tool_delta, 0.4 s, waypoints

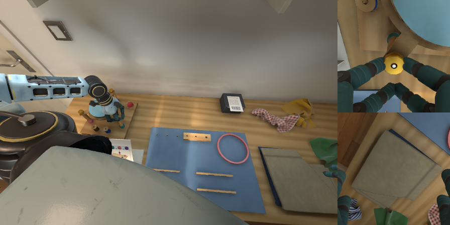R 542 432 6, 0 100 0, -52 -1 85, 112, tips 19 -66 131, 19 66 131, -19 66 131, -19 -66 131. L -260 574 340, 8 100 -1, 10 0 100, 14, tips 19 15 130, 19 -15 130, -19 -3 130, -19 6 130. Base. Head 29 57. Camera 714, 0 84 54, 100 0 0

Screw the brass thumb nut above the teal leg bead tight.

R500500500500500500500i500500500m500500500r500500500 L500497501501499514486t500491497i500514495m500512493r500487494 E500499
